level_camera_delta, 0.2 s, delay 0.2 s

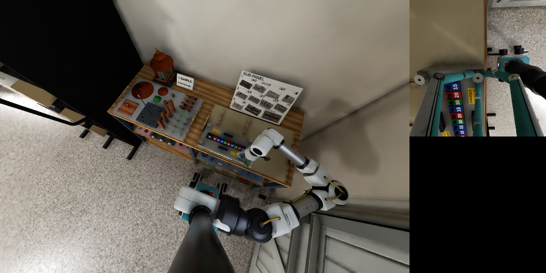R 260 903 197, -1 100 0, -82 -1 -57, 19, tips 0 -16 198, 14 9 199, -13 9 199. Base. Camera 990, -1 93 37, 100 1 0

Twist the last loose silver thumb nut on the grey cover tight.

R499499500500504500507t501525490i462486482m528473483 B500500500
